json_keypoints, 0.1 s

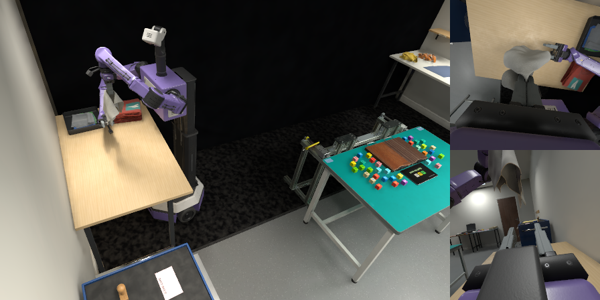R 435 -5 1046, 14 92 38, 99 -16 1, 40. L 408 97 1326, 0 0 -100, -14 -99 0, 6. Base. Camera 795 1629 2219, -48 -59 -65, -81 57 8
{"right": {"points": [418.2, -115.1, 1000.5, 405.9, -0.5, 1045.3, 464.9, -9.9, 1045.8]}, "left": {"points": [408.2, 97.6, 1445.5, 406.3, 84.2, 1325.6, 410.0, 109.9, 1325.5]}, "base": [0.0, 0.0, 0.000]}

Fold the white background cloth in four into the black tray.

{"right": {"points": [418.0, -115.1, 1000.6, 405.7, -0.5, 1045.5, 464.7, -9.9, 1045.9]}, "left": {"points": [408.2, 97.6, 1445.6, 406.7, 87.2, 1325.6, 409.6, 107.0, 1325.6]}}
